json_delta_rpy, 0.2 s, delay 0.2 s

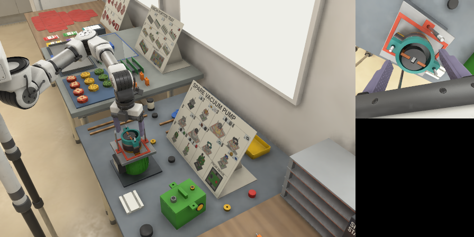R 565 -184 197, 0 0 -100, 70 -71 0, 88. Base. Camera 300 -1105 953, 37 71 -60, 88 -48 -3

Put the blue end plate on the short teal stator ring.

{"arm": {"position": {"x": 21.0, "y": 22.1, "z": 17.1}, "rotation": {"roll": -0.4, "pitch": 0.0, "yaw": -1.2}}}
